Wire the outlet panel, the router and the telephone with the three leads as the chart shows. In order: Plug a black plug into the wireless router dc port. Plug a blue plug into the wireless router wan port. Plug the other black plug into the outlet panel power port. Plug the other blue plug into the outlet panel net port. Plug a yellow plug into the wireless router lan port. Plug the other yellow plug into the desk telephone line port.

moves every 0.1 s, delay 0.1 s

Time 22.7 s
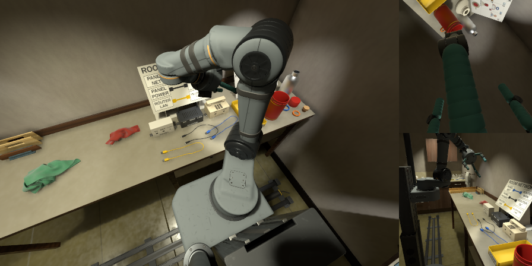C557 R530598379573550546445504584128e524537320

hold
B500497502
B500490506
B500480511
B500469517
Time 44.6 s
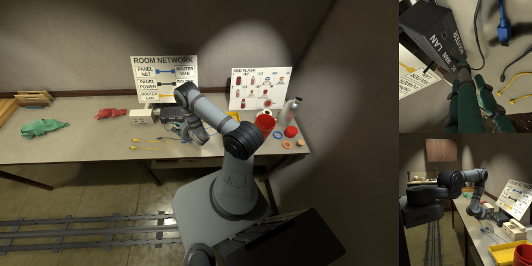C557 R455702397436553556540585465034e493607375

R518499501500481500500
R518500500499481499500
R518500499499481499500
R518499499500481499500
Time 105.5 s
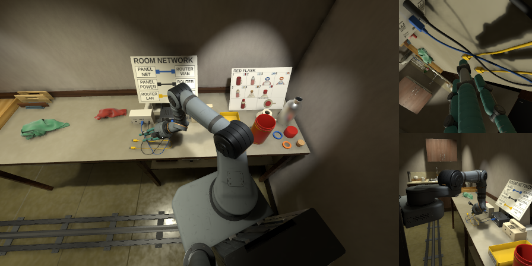C557 R406707379414551502551586498034e476610372

hold
R499500501
hold
R497501501500500500503
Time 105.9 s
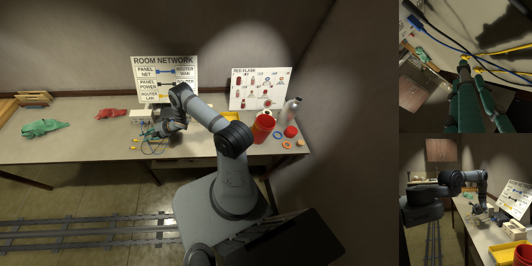C557 R406707379414552501552586499034e476610372

R481503501
R466506500500501498500
R465510499500501497496
R474514500501501498500
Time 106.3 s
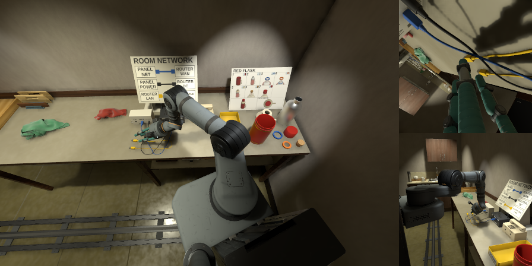C557 R395710379415553501553585498036e469613368

R485515502501501498500
R493514501
R496511500500501499500
R498509500500501500490
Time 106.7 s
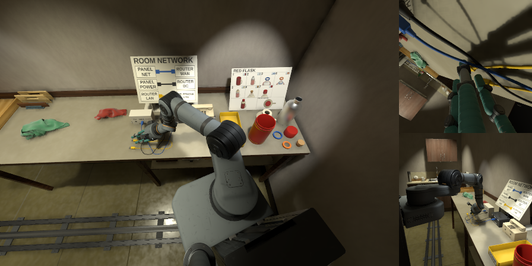C557 R390716379417555502555583498033e465618366

R499505500
R500503500500500500470
R500502500
R500502500
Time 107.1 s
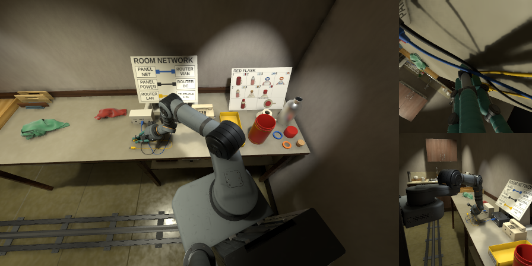C557 R389717379416555503555584498019e465620366

hold
R500502500
hold
R500501500
R500497500
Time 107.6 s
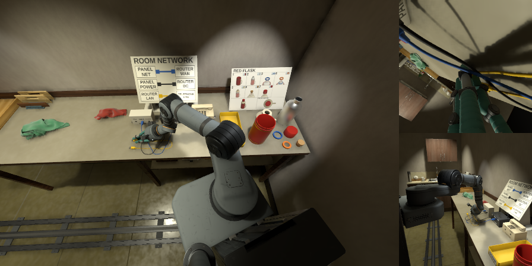C557 R389717380416555503555584498018e465620366

R500492500
R500485500
R500482500
R500486500
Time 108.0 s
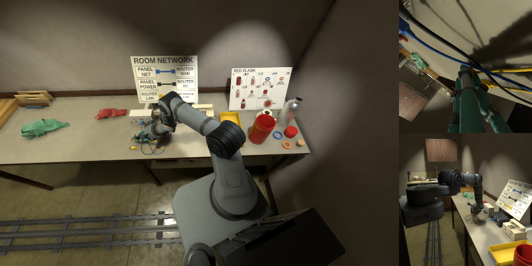C557 R390713379417555503555583498018e465615366

R500491500
hold
R500498500
hold
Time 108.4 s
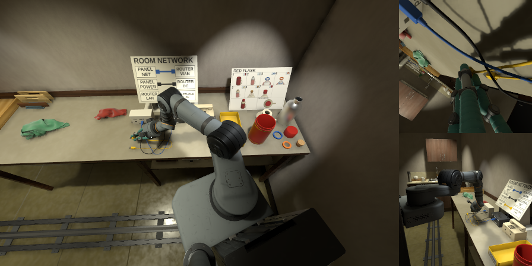C557 R390710379417555503555583498018e465612366

hold
hold
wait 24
R498498491500503500500
R496495480500507500500
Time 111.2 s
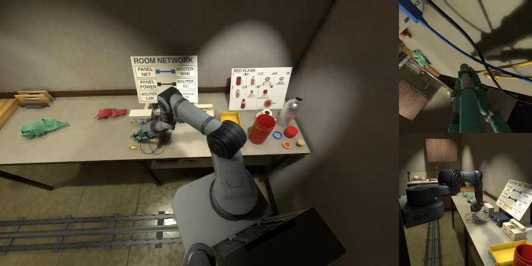C557 R389709378416555504555584497018e464611365

R496493470500511500500
R498492464500513500500
R504492461500515500500
R512493461500518500500
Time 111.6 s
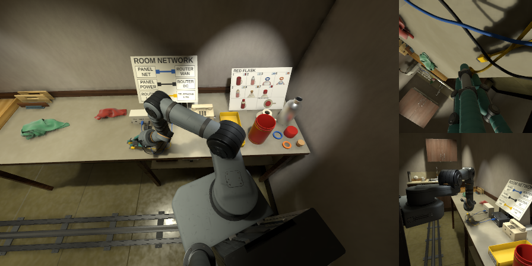C557 R389705363419555519554583486018e453605349

R525495464500519500500e482496435
R536497470501519500500
R545499478501518500500
R549501485501518500500
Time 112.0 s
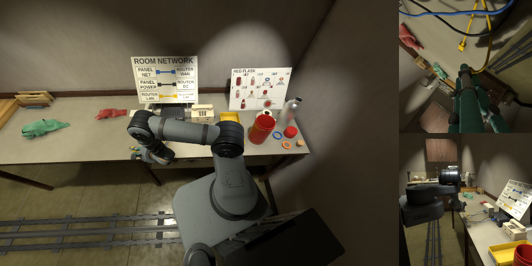C557 R404704350427556540548583473018e447605322

R551501492500518500500
R552500497500518500500
R553501503500518500500
R553501508501519500500e507510466
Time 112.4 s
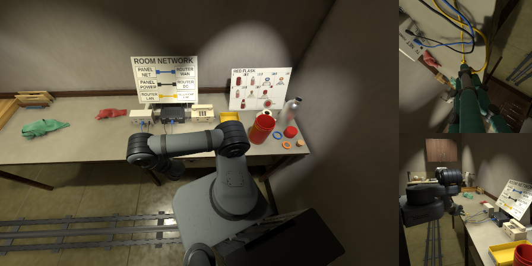C557 R427704349440556557540583461018e452607303

R552501515500519500500e504509477
R549501521500518500500
R546502528500518500500
R542502534500519499500
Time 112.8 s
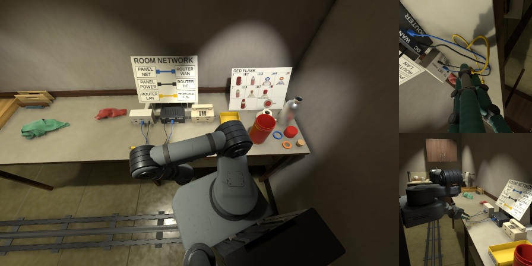C557 R448704358457555572528583452018e454610299

R535503541500519499500
R525504545500518500500
R517506549500518500500
R510507549500516500500
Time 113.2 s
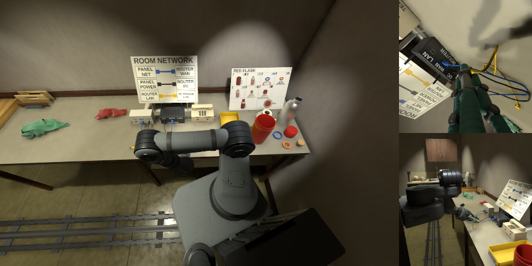C557 R460705377479555581514583446018e454609319

R505507547500514500500
R502506542500511500500
R500505535500507500500
R499504527500505501500
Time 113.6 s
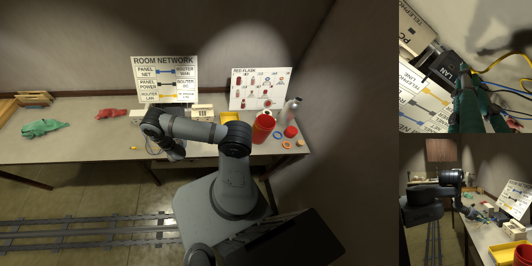C557 R461708396494556583504583445018e457609338

R500503517500503501500
R499501510501501500500
hold
R499500501500500500500
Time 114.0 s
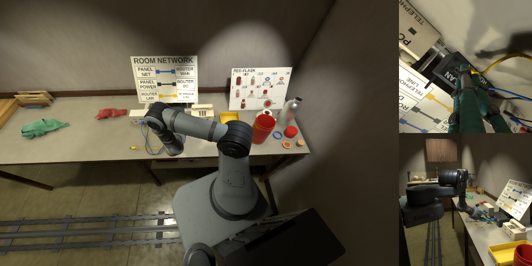C557 R461709401496555583502583445018e458610343

hold
hold
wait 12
R500499502
R500497506
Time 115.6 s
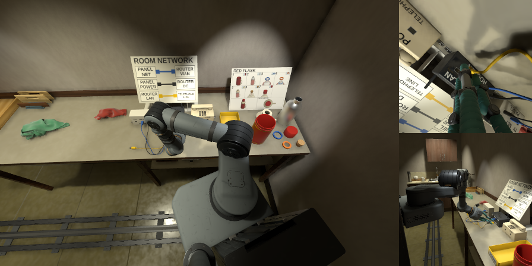C557 R460709401496555583502583445018e458609343

R500498509
R500500511
R500500510
R500500508
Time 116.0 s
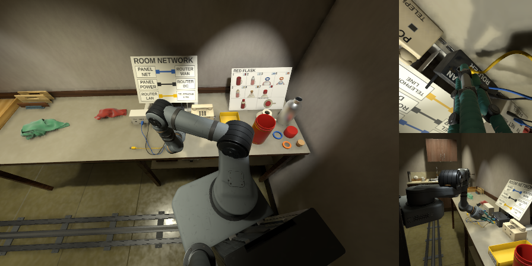C557 R460709405496555583502583445018e460609347

R499500506
R500500506
R500500506
R500500506
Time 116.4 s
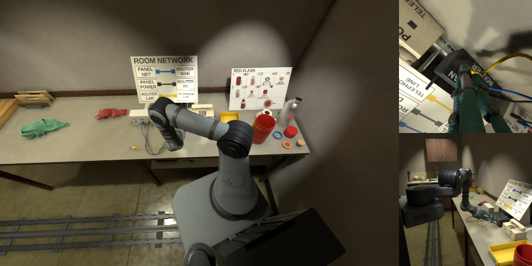C557 R460709408496555583502583445018e461609349

R500500507
R500500509501500500500
R500500511
R499500512
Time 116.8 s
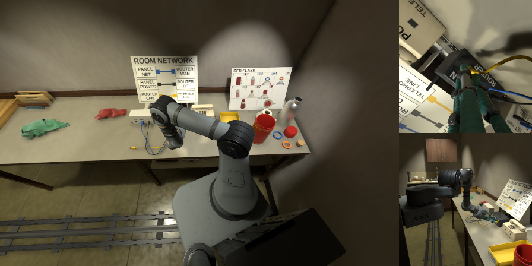C557 R460709410496556583503583444018e462608351

R500500511
R500499509
hold
R500500508
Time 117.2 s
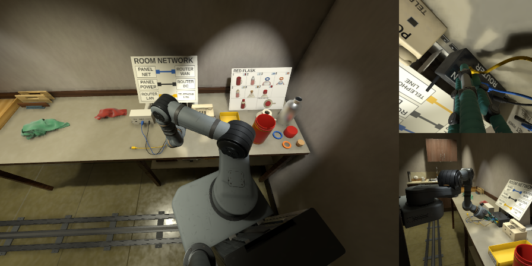C557 R460709412496556583503583444018e463608353

R500500503
R500499498
hold
R501499498
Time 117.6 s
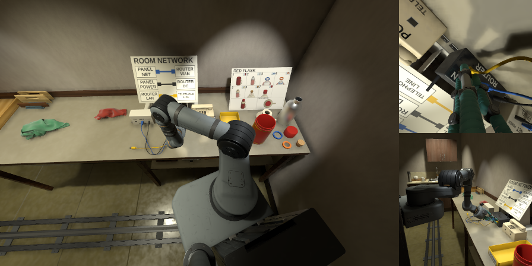C557 R460709410496555583502583445018e462609350

hold
hold
hold
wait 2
R500499497500501500515
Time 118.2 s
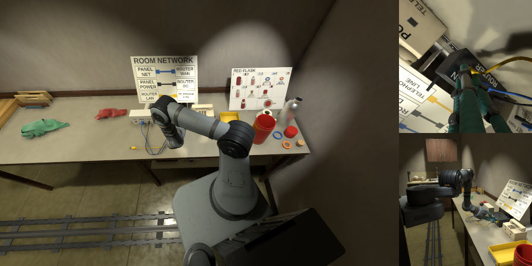C557 R460709411496555583502584445018e462609350

R500499496500501500516
R500499494
R500499493
R500496489
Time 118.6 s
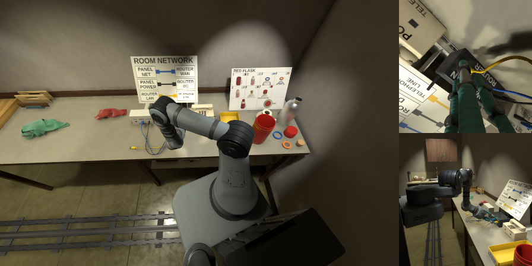C557 R460708409497555583502583445034e461608349

R500492485
R501486481
R501483479
R500485482
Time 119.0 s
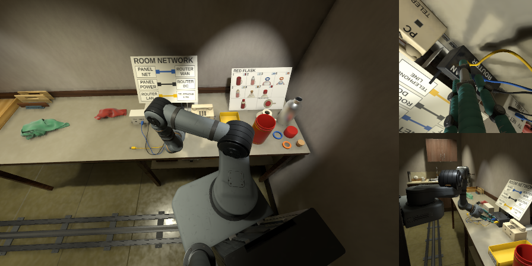C557 R460703401496555583502583445034e458603342

R500489488
R500494494e494495495
hold
R500500500
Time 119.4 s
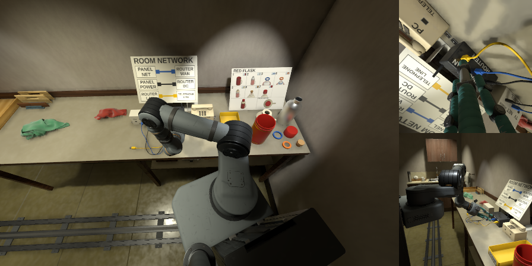C557 R460700397497555583502583445034e456600339

hold
R500500500500499500500
R496500498500496500500
R491500496500493500500
